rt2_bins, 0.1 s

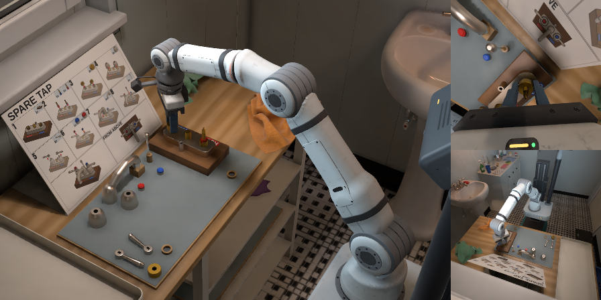R 705 -91 90, 0 0 -100, 77 -63 0, 31. Base. Camera -123 968 1215, 39 -63 -67, -84 -54 1

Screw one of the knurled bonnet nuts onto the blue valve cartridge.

0 128 128 128 128 129 88 210 128 128 128
